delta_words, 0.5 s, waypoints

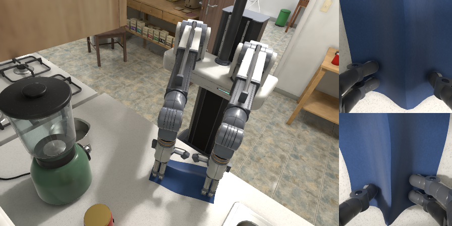R 52 671 468, -1 100 0, -30 0 -95, 40, tips 0 -32 146, 12 26 146, -12 24 146. L 221 671 416, 0 100 -1, 31 1 95, 62, tips 0 51 145, 12 -30 146, -12 -28 146. Camera 688, 8 65 76, 99 -12 0

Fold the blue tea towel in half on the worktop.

R left 1 down 4 near 1 tipaway 0 close 15t500508500i500493501m500493501 L down 3 away 1 tipaway 0 close 6t500501500i500506500m500506500
